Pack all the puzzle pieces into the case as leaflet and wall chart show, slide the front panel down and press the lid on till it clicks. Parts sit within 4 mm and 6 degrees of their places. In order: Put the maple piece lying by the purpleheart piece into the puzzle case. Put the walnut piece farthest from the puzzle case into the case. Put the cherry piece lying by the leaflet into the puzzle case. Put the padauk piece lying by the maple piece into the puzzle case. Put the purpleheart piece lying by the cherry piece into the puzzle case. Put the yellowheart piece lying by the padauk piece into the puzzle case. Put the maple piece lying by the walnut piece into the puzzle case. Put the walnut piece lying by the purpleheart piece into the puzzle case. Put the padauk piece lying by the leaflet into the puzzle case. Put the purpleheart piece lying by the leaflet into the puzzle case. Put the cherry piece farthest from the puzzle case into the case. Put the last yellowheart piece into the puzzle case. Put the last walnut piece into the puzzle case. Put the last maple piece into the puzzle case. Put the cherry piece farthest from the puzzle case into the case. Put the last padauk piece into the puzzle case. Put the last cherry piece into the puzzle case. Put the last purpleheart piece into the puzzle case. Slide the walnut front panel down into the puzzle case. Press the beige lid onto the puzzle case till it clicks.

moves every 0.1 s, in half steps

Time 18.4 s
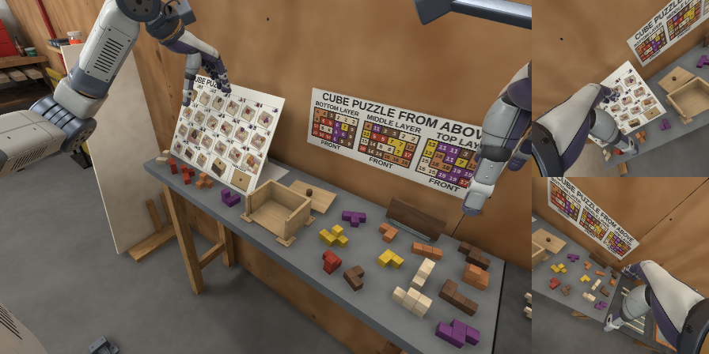C536 R563543310500600500565500576096t515488623i521606624m504606625r487607622l472604602e567543227 L469550401500600500435500424096t515512623i521394624m504394625r487393622l472396602e393559381

hold
Lm500502500
Li498500500m500519499r500511501l500502501
Li496500500m500544485r500542494l502524507
Li495500500m502554462r502563467l506554496
Lm502539457r503549448l507560468
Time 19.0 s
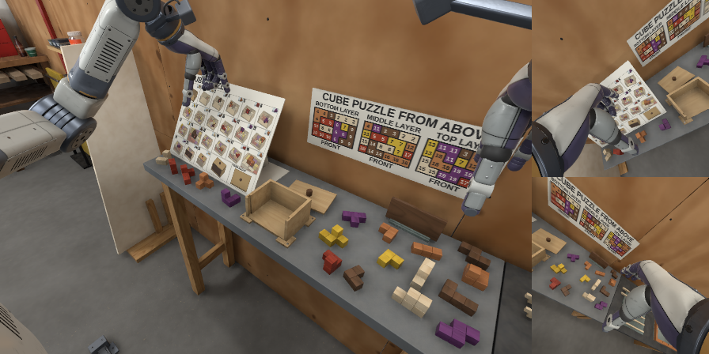C536 R563543310500600500565500576096t515488623i521606624m504606625r487607622l472604602e567543227 L469550402500600500435500424076t515512623i517395624m505448598r489451601l476439605e393559381

Li498500500m502516470l505537455
Lr501503481l501510466
Lm500501494l500500486
Lm500500496r500500498l500498495
Rm500498500 Lm500500497r500499496l500499497
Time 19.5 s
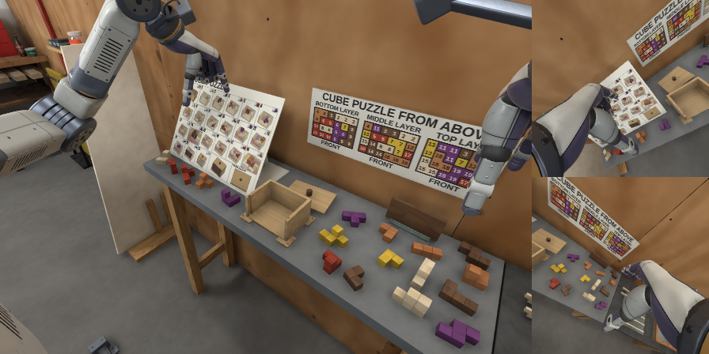C536 R563543310500600500565500576096t515488623i521606624m504606625r487607622l472604602e567543227 L469550402500600500435500424072t515512623i515394624m506456575r490460569l479461561e393559381

Ri498500500m500481499r500489501l500498501
Ri496500500m500456485r500458494l502476507 Lr500500498
Ri495500500m502446462r502437467l506446496 Lr500500499
Rm502461457r503451448l507440468
Ri498500500m502484470l505463455
